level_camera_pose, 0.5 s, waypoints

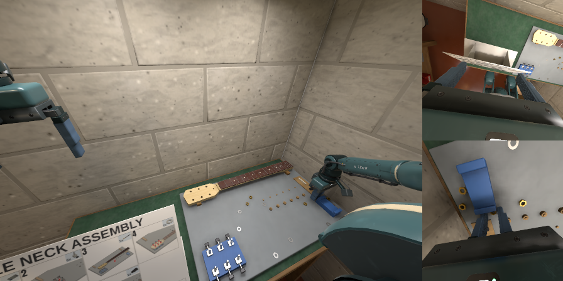R 491 574 421, 0 100 0, -93 0 -36, 22. L -314 160 198, 0 100 0, 93 0 37, 110. Base. Head -22 32. Camera 608, 0 53 85, 100 0 0
R623643355500600500407500464022 L421540300500600500593500537110 B500500500 E500500

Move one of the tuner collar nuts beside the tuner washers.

R623647355500600500407500463022
